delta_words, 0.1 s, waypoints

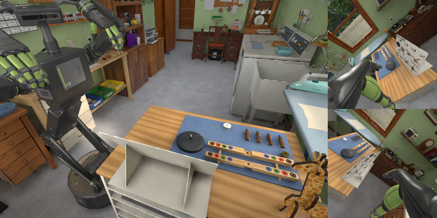R -383 175 428, 0 100 0, 93 0 -36, 96, tips 15 -12 123, 21 106 124, 4 106 125, -13 107 122, -28 104 102. L -251 161 725, 0 100 0, -93 0 36, 96, tips 15 12 123, 21 -106 124, 4 -106 125, -13 -107 122, -28 -104 102. Base. Camera 1503, -2 56 83, 100 3 0

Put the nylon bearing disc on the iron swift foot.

R left 1 tipaway 0 L right 0 tipaway 0 B500590501
